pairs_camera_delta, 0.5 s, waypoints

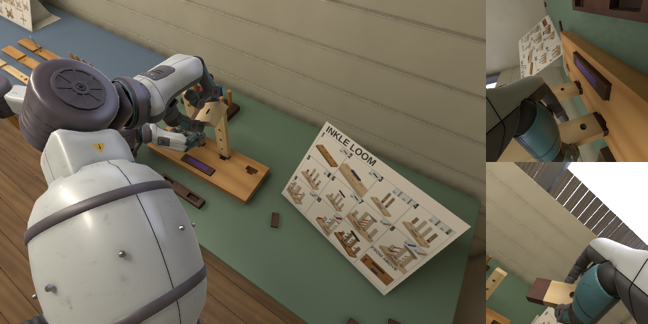R -71 -96 517, 35 31 89, 49 -86 10, 22, tips 22 29 153, 23 87 154, 9 56 79. L -177 -109 1012, 51 -40 76, -83 -44 33, 25, tips 21 -26 153, 22 -88 155, 9 -56 78. Base. Camera 1637, -3 -59 -81

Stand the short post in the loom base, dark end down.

R: position x=+0 y=+0 z=+0 grip=-15 thumb thumb_x=+2 thumb_y=+25 thumb_z=-6 index index_x=+4 index_y=-25 index_z=-7 middle middle_x=+0 middle_y=+0 middle_z=+0 | L: position x=+0 y=+0 z=+0 rotation rx=+0.1 ry=-0.1 rz=+0.1 grip=+13 thumb thumb_x=+1 thumb_y=+9 thumb_z=+0 index index_x=+0 index_y=-10 index_z=+0 middle middle_x=+0 middle_y=+1 middle_z=+11 | base forward=+0 left=+0 turn_left=+0.0
